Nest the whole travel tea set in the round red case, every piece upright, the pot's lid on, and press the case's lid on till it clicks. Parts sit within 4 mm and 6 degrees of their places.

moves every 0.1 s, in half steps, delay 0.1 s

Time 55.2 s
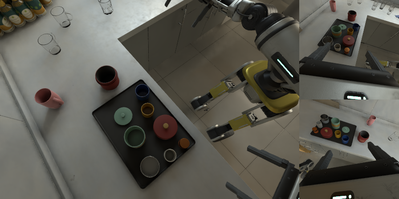C569 R527596364444561444418467546110e570620436 L559608241436555554568507573110e641631201

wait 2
R496502498498500499500
R494504495496500498500
R489506490494500495500e494508495
R486508487490500493500e488512488
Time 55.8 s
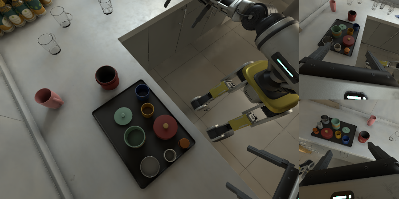C569 R526596363444560443418468547110e570621436 L559607241436555554568507573110e641631201

R483510481488500492500e486516487
R478514476486500491500e485516484
R476516471486502489500e484518483
R475518464484500488500e481520480
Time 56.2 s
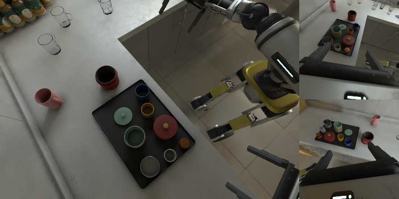C569 R522599358448559437416479550110e567624433 L559608241436555554568507573110e641631201

R473520456484500488500e476522475
R472524448483498485500e475524470
R473524440483498485500e472524466
R475526432485498486500e469522463
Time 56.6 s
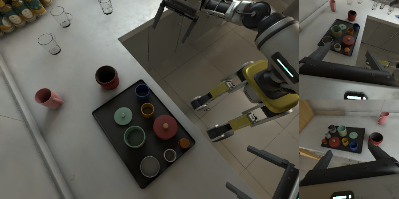C569 R516604348455556430414495551110e562629428 L559607241436555554568507573110e641631201

R479530423485496484500e468520460
R483530416487494485500e467516457
R489532408489492486500e465512452
R494532402491492487500e465510449
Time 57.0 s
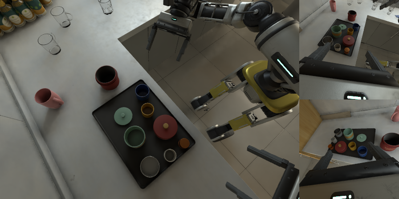C569 R511610330464553423413510547110e555633419 L559607241436555554568507573110e641631201

R503534397493492488500e465506448
R511536394494492488500e466500446
R518536393498490490500e465492443
R525538394501490494500e468490442
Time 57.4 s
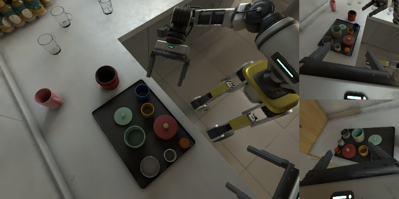C569 R513618307475553419411521541110e547634407 L559608241436555554568507573110e641631201

R530540397504490497500e470488443
R536542402505488498500e472482444
R540542408506488501500e475480446
R542544418507490503500e479478447
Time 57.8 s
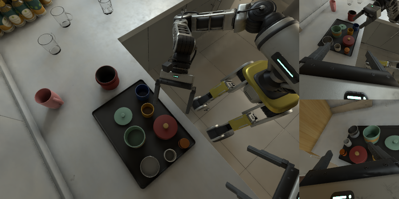C569 R520627284483556419408522534110e540631394 L559608241436555554568507573110e641631201

R542546427509490504500e480474450
R540546435508490506500e483472452
R536544444509490509500e487474454
R532544453509492509500e489474459
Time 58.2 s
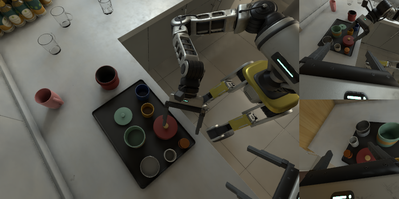C569 R529638269487561422405515528110e536625382 L559607241436555554568507573110e641631201

R529542463509492509500e491472464
R524538469509492509500e493474468
R518534476507494508500e495478473
R515532483507496508500e496480476
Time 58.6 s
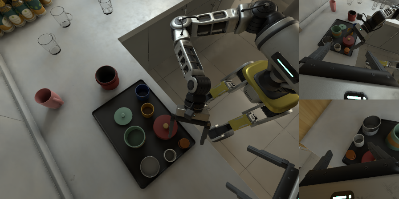C569 R535647260487565425403507523110e534619374 L559607241436555554568507573110e641631201

R511526487505496507500e498486481
R509520491505496507500e499488484
R505514494e499488488
R504508495501498503500
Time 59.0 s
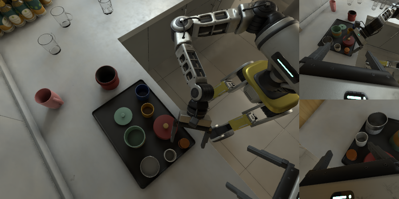C569 R537652258485568428402501520110e533616369 L559608241436555554568507573110e641631201

R501504498
hold
hold
R499520502500500500460
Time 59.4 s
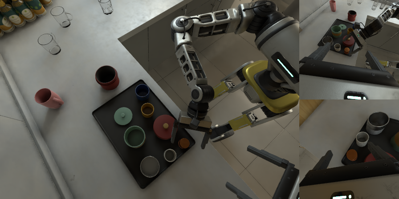C569 R537653257485568428402500520110e533615368 L559608241436555554568507573110e641631201

R498540504500500500460
R497548501500500500460
R498544499500500500485
R500528500
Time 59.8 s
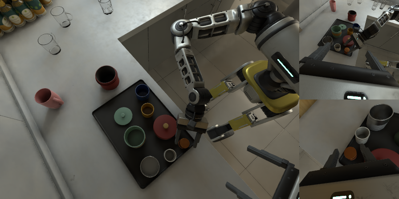C569 R537661258486568428402500520059e534619369 L559608241436555554568507573110e641631201

R500512500
hold
hold
R500500500500500500471
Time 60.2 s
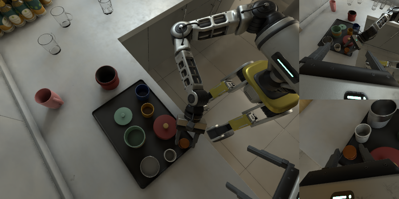C569 R537664258486568428402500520060e534622368 L559608241436555554568507573110e641631201

hold
hold
hold
R500496500
R498484499
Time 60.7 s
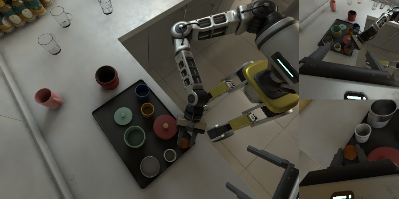C569 R537664258486568428402500520040e534622368 L559608241436555554568507573110e641631201

R497466501498502499500
R492444498496506500500e494472504
R482430491492508503500e494468499
R466442474489510504500e497476483
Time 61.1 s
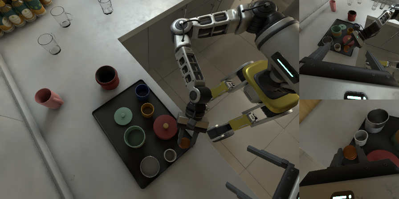C569 R535654257483566427403500522040e534618369 L559608241436555554568507573110e641631201

R449460458488512503500
R444480455488512503500
R449498462489510504500
R464510474492508503500
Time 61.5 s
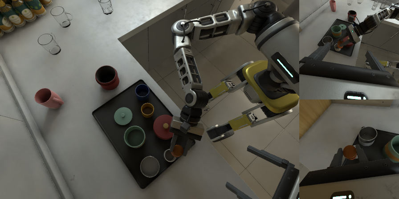C569 R525647249476559423405500530040e534616364 L559608241436555554568507573110e641631201

R477512484494508504500
R488510492
hold
hold
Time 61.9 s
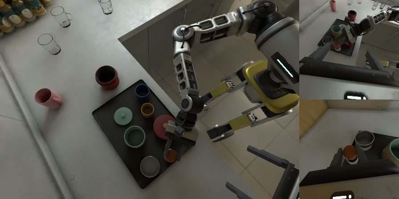C569 R520649246471556422406500535040e535619360 L559608241436555554568507573110e641631201

hold
R499504502
R499508502
R501512503
R502512505498500499500
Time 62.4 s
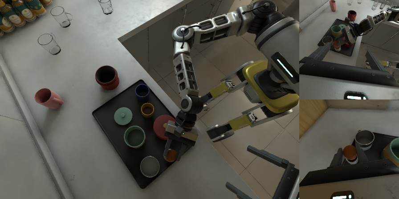C569 R520651246471556422406500535040e535620361 L559608241436555554568507573110e641631201

R504510506
R504510506501500498500
R500514500508500497500
R498520495516500494500
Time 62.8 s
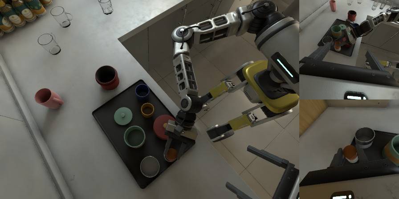C569 R521653247472557422406501535040e535621362 L559608241436555554568507573110e641631201

R498524490519500494500
R499528493519500494500
R498522495511500496500
R498514499
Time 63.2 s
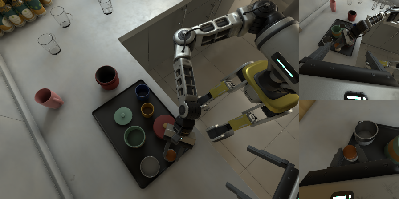C569 R520659245475567431406500535040e536619356 L559608241436555554568507573110e641631201

hold
R500502500500500500500
hold
hold
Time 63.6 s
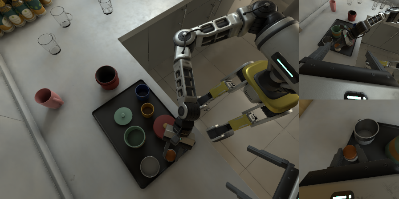C569 R520660245475568431406500535040e536619355 L559608241436555554568507573110e641631201

R499502502
R499506502500500500529
hold
hold
hold
